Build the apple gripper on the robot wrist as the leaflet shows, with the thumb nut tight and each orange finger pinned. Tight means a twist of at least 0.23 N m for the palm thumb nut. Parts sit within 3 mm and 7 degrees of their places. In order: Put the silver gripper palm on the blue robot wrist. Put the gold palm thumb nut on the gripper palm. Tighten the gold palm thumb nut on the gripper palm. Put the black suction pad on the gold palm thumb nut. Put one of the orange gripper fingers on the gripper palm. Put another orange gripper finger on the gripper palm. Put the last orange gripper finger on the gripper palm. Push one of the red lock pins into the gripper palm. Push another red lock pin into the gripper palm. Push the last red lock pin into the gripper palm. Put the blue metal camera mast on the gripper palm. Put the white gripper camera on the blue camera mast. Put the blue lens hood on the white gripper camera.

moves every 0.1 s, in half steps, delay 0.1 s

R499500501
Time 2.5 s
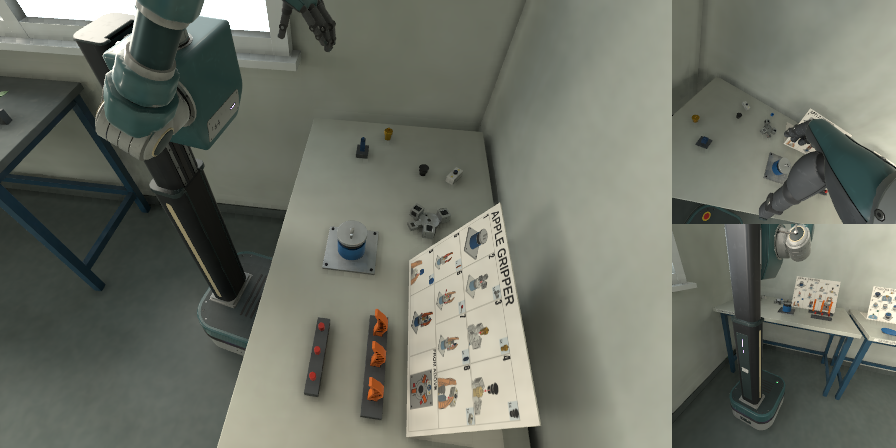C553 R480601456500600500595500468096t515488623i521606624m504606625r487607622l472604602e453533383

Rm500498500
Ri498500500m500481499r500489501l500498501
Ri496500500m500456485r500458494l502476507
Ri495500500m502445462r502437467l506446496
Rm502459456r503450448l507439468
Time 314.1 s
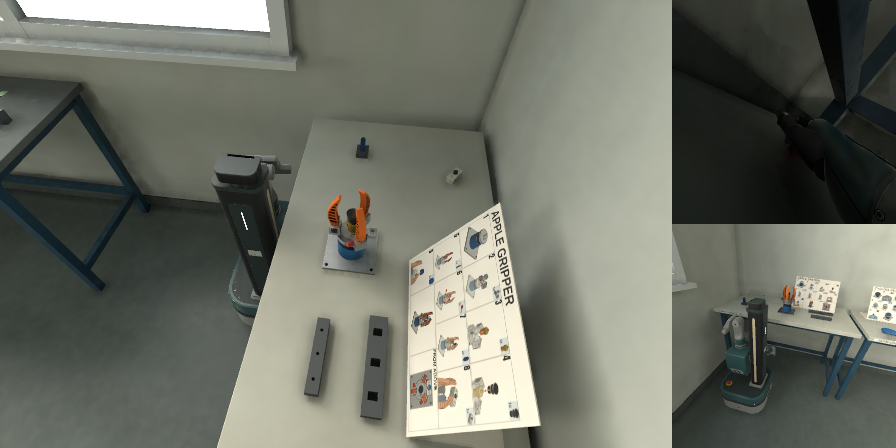C553 R579920509547581536566441547000t564596580i523580605m505584611r487578606l468569591e517843421

R482498481499498501500
R480500480
R482500481500498500500e499488486
R483502480
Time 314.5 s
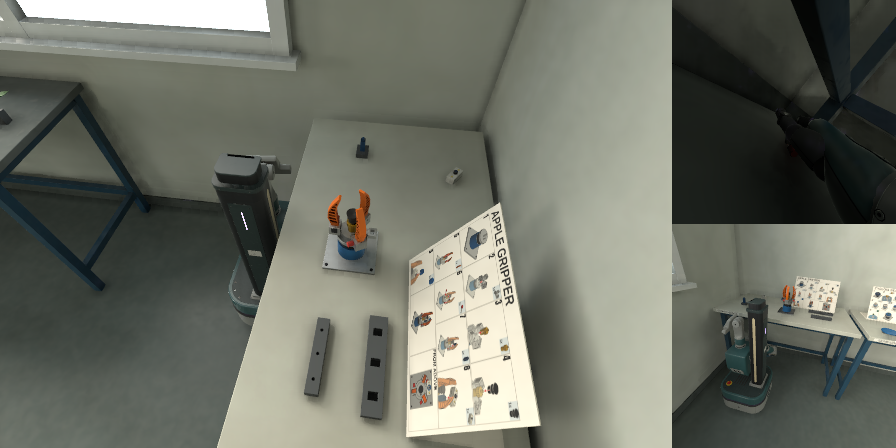C553 R576920505546581536566442548000t564596580i523580605m505584611r487578606l468569591e516841418

R483500480500498500500
R482500478
R482500481500498500500
R483500480500498500500
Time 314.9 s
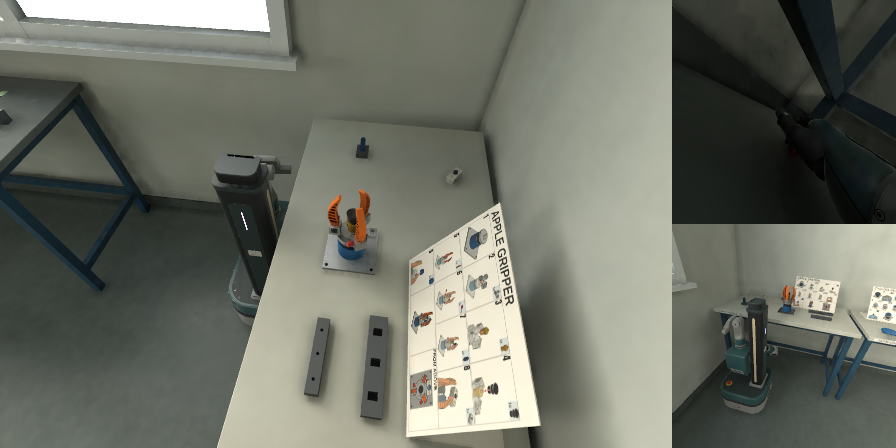C553 R572920501545581537565442549000t564596580i523580605m505584611r487578606l468569591e515839415

R483500480500498500500
R486500480500498500500
R485500481500498500500
R483500480500498500500
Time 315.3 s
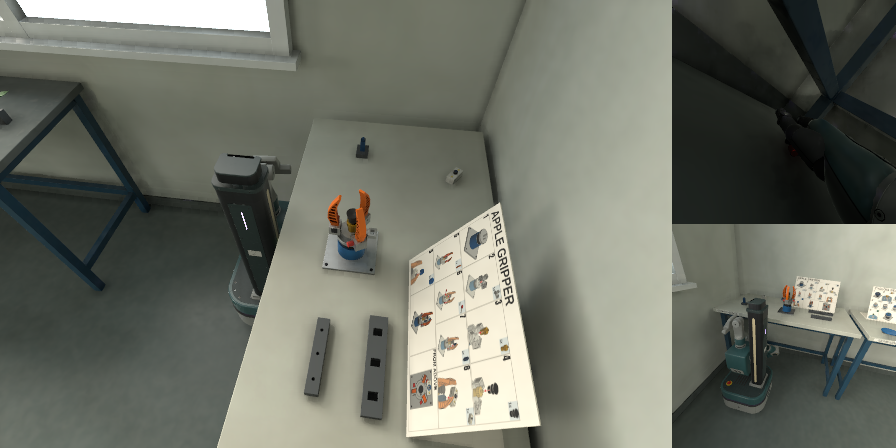C553 R568920496545581538564442550000t564596580i523580605m505584611r487578606l468569591e513836411

R485500478500498500500
R486500477500498500500m499500500
R486500477500498500500
R483502477500498500500
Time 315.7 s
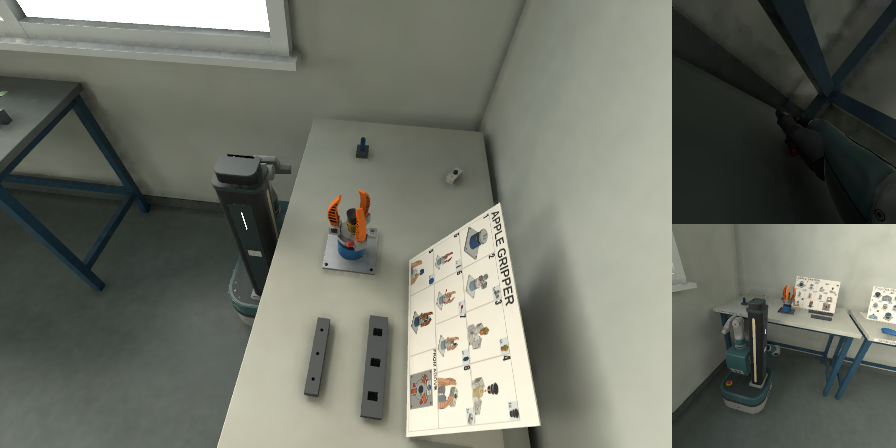C553 R565920491544581538563442551000t564596580i523580605m505584611r487578606l468569591e512834408

R482502478500498500500
R483502480500496500500
R485500481
R486500480m501500500
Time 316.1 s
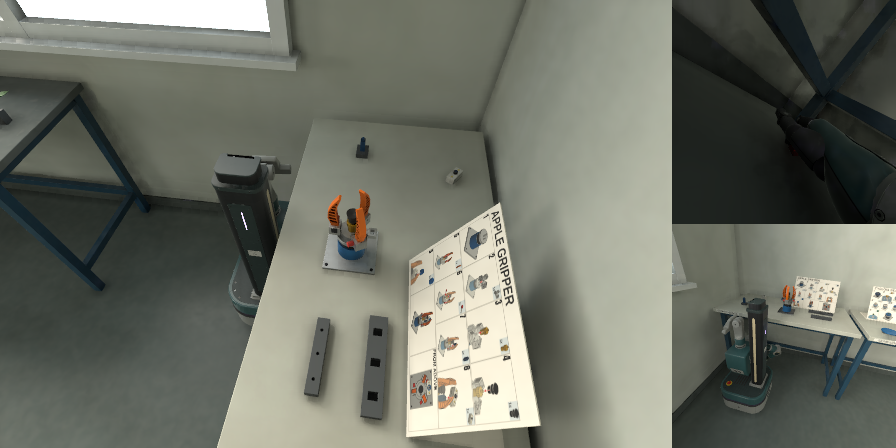C553 R561921487543581539562442552000t564596580i523580605m504584611r487578606l468569591e512832407

R486498480500498500500
R488498484
R489498488
R494500495
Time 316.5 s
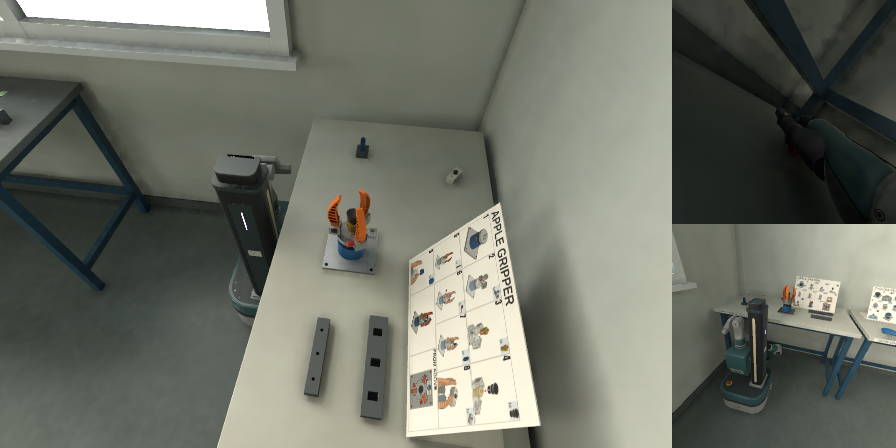C553 R558921483543581540562442553000t564596580i523580605m505584611r487578606l468569591e511830405

hold
hold
hold
hold
R500494500
